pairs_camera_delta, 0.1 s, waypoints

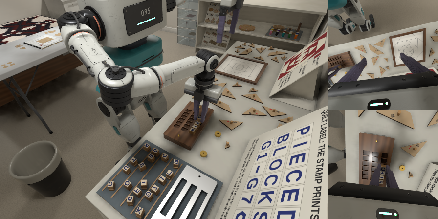R 147 34 770, 4 74 67, 84 33 -42, 18. L 299 -359 896, 4 74 67, 63 -54 56, 128. Base. Camera 1387, -4 -74 -67

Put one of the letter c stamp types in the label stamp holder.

R: position x=+0 y=+7 z=+6 rotation rx=+0.0 ry=+0.0 rz=+0.3 grip=-6 | L: position x=+0 y=+0 z=-1 | base forward=-1 left=+0 turn_left=+0.0
